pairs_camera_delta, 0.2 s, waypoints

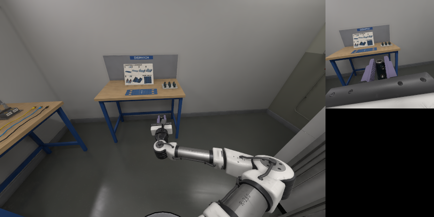R -5 56 669, 0 -56 83, 99 -10 -7, 25. Base. Head 0 35. Camera 619, 0 -82 -57

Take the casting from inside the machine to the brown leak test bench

position x=+0 y=+0 z=-1 rotation rx=+0.3 ry=-0.5 rz=-0.2 grip=-25 | base forward=+10 left=+49 turn_left=+14.8 | head pan=+0.0 tilt=-0.1
